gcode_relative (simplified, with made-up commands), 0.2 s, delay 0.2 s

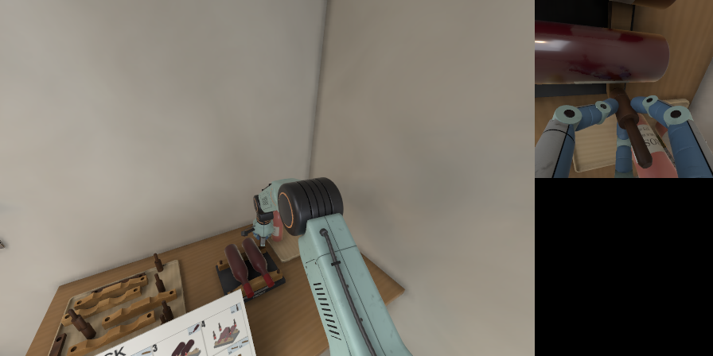R 656 -113 104, 27 -7 -96, 87 -41 27, 18, tips 0 -16 146, 16 9 148, -15 9 147. Base. Camera 50 168 743, 80 -41 -44, -45 -89 0

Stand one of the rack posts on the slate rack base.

G91 G1 X0.0 Y-0.1 Z-4.1 A0.0 B0.0 C0.0 S3.5
